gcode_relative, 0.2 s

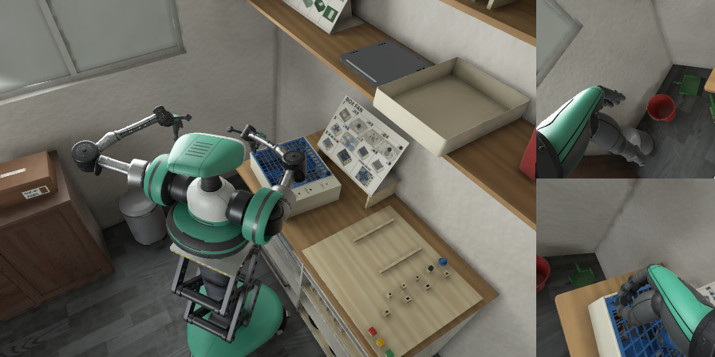R 580 117 939, 1 1 -100, 100 6 1, 11, tips 14 32 124, 23 58 126, 6 59 126, -10 43 56, -22 42 51. L 365 405 1096, 0 0 -100, -91 -42 0, 96, tips 15 12 123, 21 -106 124, 4 -106 125, -13 -107 122, -28 -104 102. Base. Camera -663 -551 2271, 60 29 -74, 43 -90 -1

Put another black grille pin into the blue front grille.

T1 G91 G1 X2.6 Y0.5 Z-4.7 A0.0 B0.0 C0.0 S0.0
